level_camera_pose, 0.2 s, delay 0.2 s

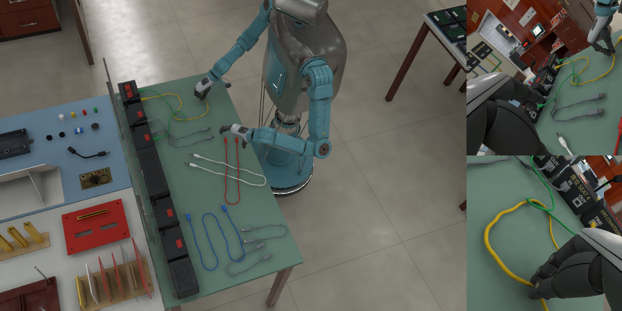R -80 1770 1499, -3 99 10, -93 1 -38, 0, tips 15 41 126, 21 55 127, 3 53 126. L 73 1612 1131, -25 96 15, 82 29 -50, 96, tips 15 12 123, 21 -106 124, 4 -106 125. Base. Camera 1795, 4 84 54, 100 -4 0
R480942625497599510407501462000t500500500i500500500m500500500 L518903533475596515582529450096t500500500i500500500m500500500 B500500500

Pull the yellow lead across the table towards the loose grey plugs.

R481945621496600509408500460012t499489500i500509499m501509499
